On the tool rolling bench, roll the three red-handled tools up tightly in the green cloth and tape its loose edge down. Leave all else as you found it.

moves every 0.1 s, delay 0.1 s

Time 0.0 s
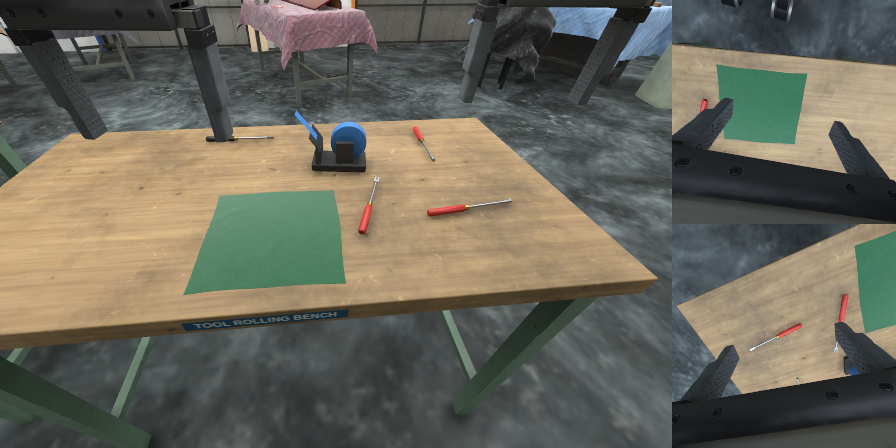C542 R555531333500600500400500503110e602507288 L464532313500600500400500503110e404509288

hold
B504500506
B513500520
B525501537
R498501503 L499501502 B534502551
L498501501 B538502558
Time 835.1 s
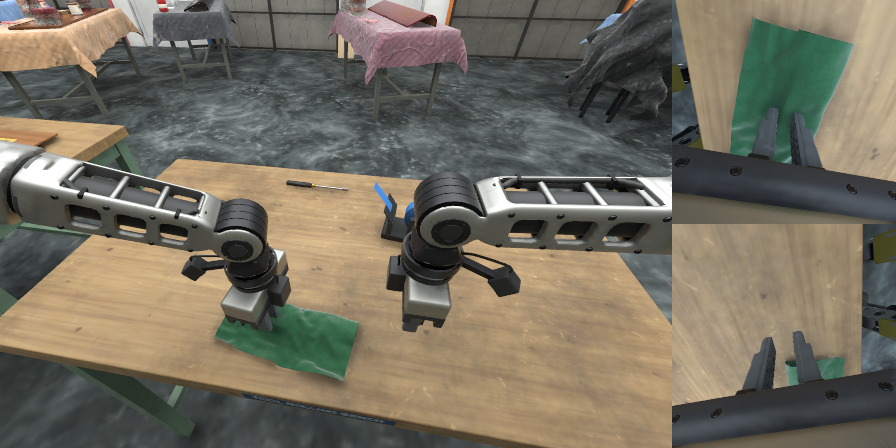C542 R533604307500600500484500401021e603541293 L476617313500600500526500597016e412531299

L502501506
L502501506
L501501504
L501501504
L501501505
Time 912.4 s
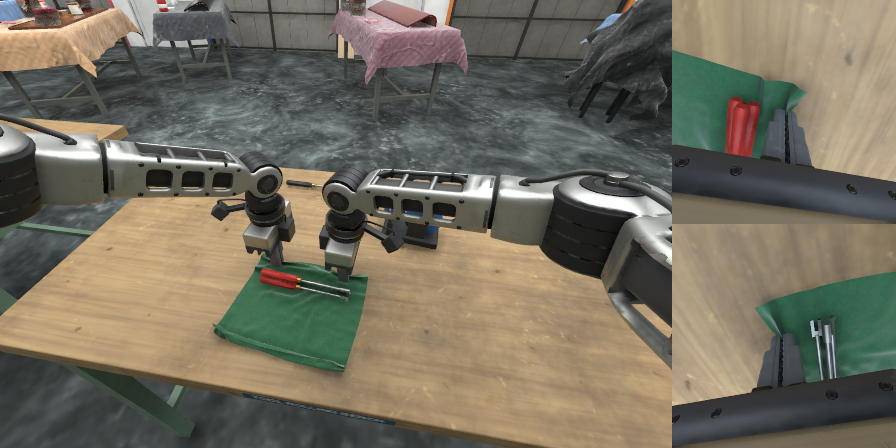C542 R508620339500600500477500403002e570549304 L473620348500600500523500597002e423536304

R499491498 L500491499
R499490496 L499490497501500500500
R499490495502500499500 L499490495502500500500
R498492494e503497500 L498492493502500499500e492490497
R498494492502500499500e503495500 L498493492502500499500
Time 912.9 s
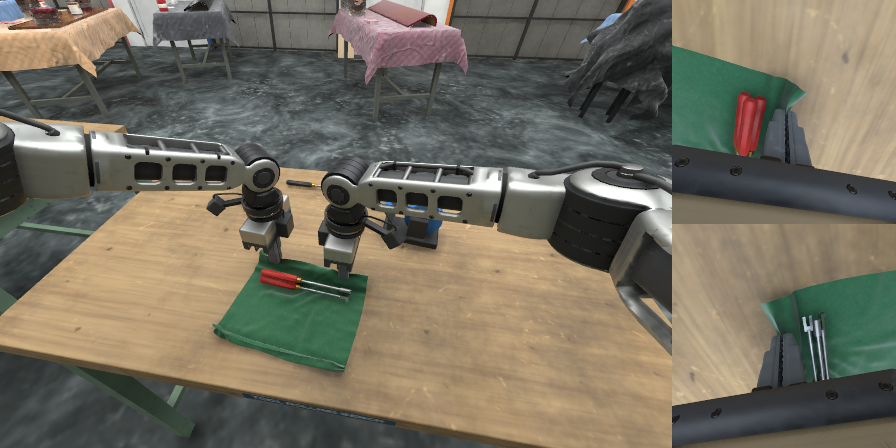C542 R508615337500600502477502403002e571547304 L473615346500600502523498597002e420532303

R498496491502500500500 L498494491502500499500
R498497491502500500500 L498496491
R498498492502500499500 L498499492502500500500
R498499494502500499500 L497500493502500500500
R498501495502500499500 L498500494502500499500
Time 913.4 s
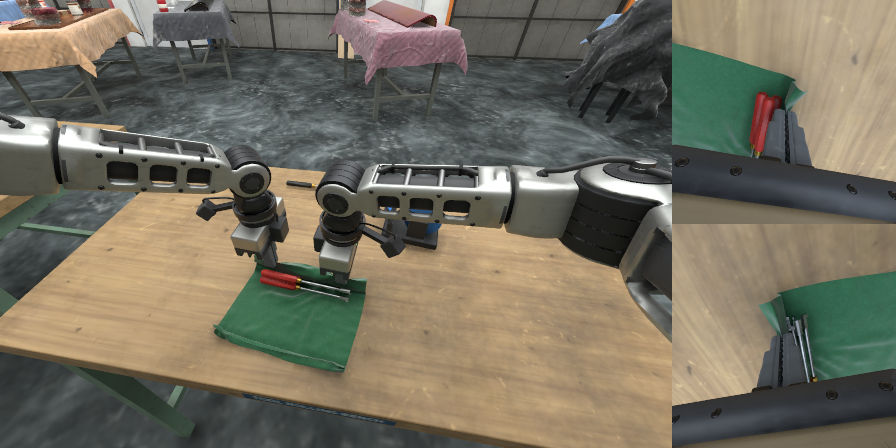C542 R507614333501600506477506403002e572546304 L472613342501600506523494597002e415530301

R499501496502500500500 L499501496502500499500
R499501498501500500500 L499501498
hold
hold
hold
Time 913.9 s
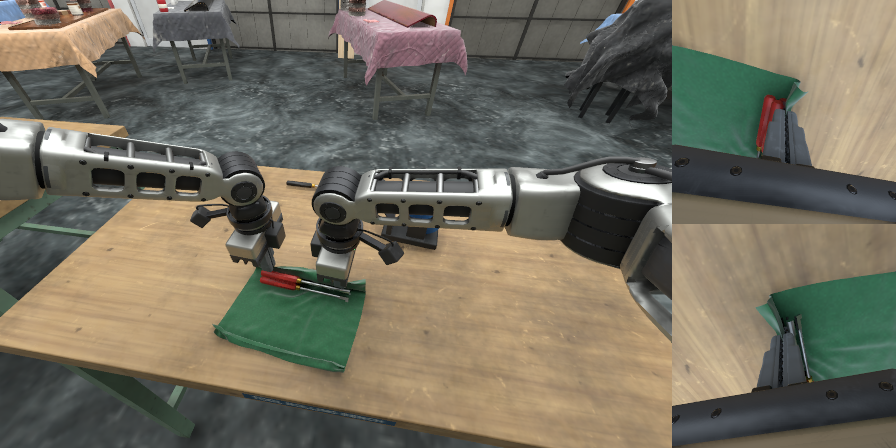C542 R506614331502600508477508403002e572546304 L471614340502600508523492597002e414530300

R500499498 L500499498
R499499496498500500515 L500499496499500501515
R499500496497500501506 L499499496497500501506
R499501497497500501500 L500500497496500501506
R499500497497500501500 L500500498497500501500
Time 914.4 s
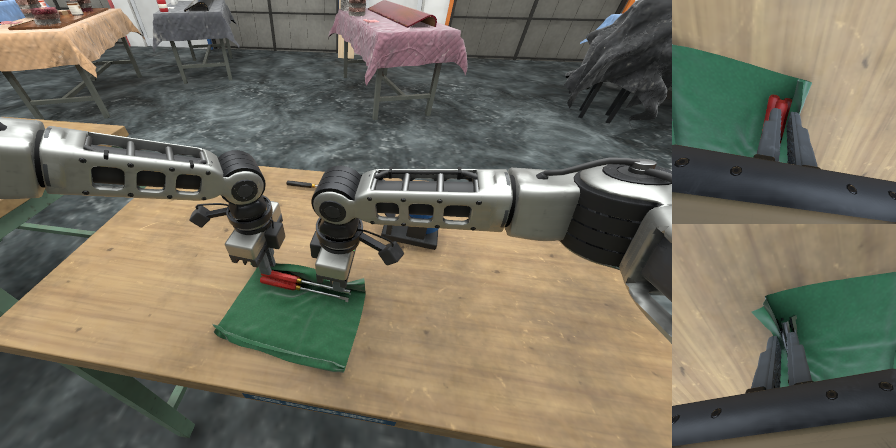C542 R506614330501600505476505403005e573547304 L471613339501600504523496597010e414530300

R498499497497500501511 L499500498497500500506
R499500497 L498500496498500500500
R499501496498500500512 L498501495498500501506
R499501495 L499501495
R499501496499500501500 L500500495499500500500
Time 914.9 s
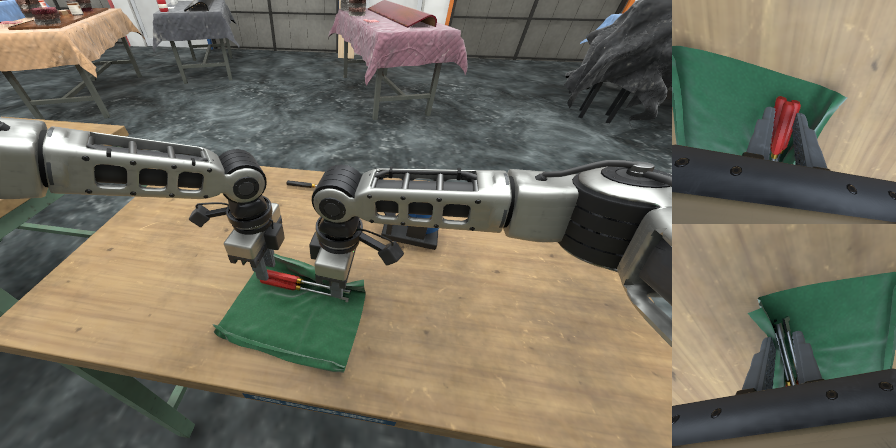C542 R505614328500600501476501403021e572547304 L470614337500600500523500597022e414530300

R499501496 L499500496
R499500496 L499500497
R499500497 L500500497
R500501497 L500500497
R500501497 L499500498
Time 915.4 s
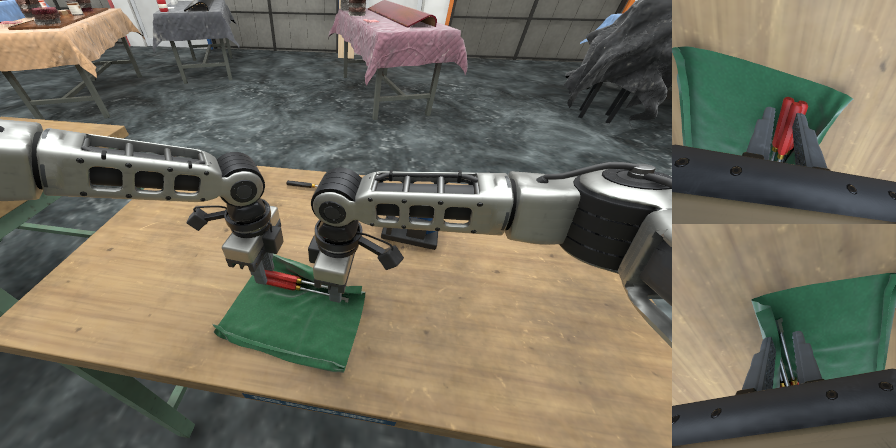C542 R505614326500600500476500403021e573548303 L470613335500600500523500597022e413530299

R499500498 L499500498
hold
R500500499
hold
R500500500
hold
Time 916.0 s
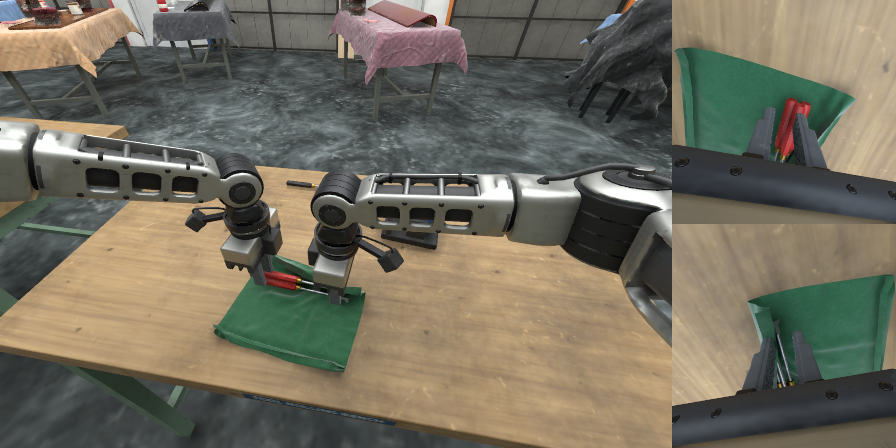C542 R505614325500600500476500403021e573548303 L470613334500600500523500597022e413530299

hold
R501498500 L503499501
R502495499 L507498502
R503493499 L509497502
R504493499 L510498501500500500503
R506494499 L511499502
R506494499 L512500502500500500495
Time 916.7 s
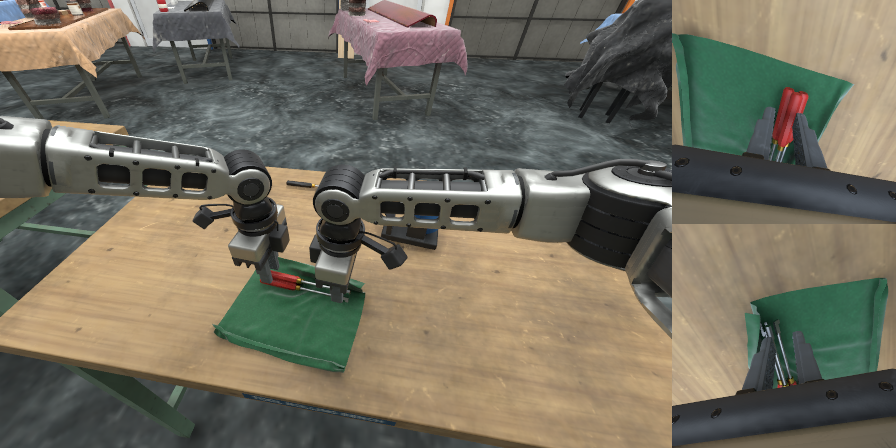C542 R506611325500600500476500403021e575546303 L474612335500600500523500597025e417530301

R507495499 L512501502
R509496499 L510503502
R507497498 L506506501
L502508501
L500508500
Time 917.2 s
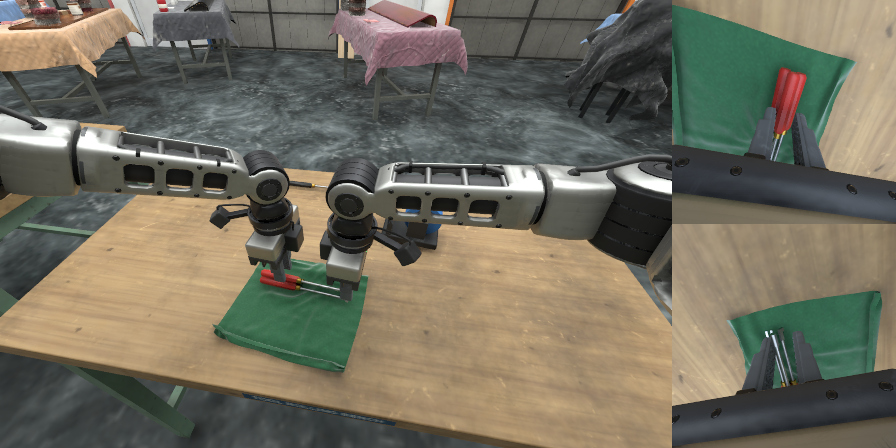C542 R510609324500600500476500403021e579545303 L479614336500600500523500597020e421532303

L501507500
L501505500
hold
hold
L500500500500500500496
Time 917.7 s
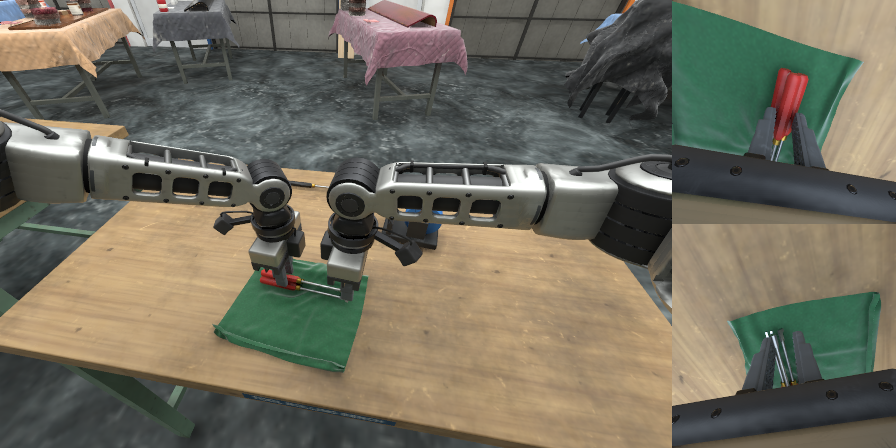C542 R510609324500600500476500403021e579545303 L479617336500600500523500597020e421533303

hold
hold
hold
L500500500500500500496
hold
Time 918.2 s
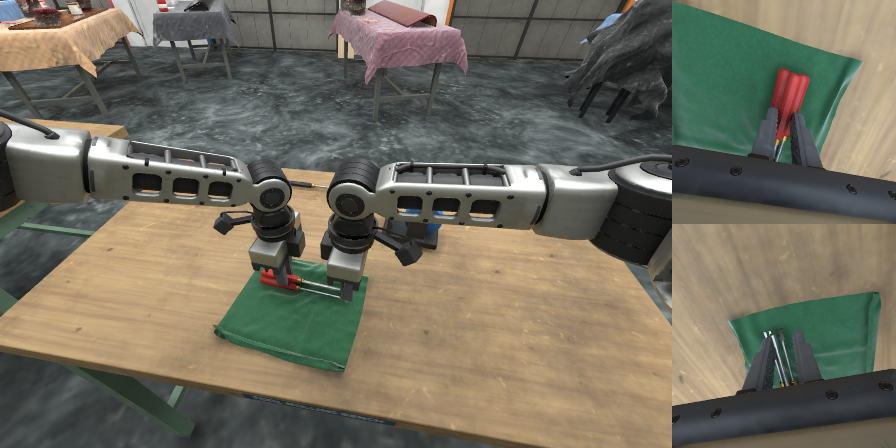C542 R510609324500600500476500403021e579545303 L479617336500600500523500597014e421533303

L500499500500500500495
hold
L500500500500500500493
Le502496500
Re499496501
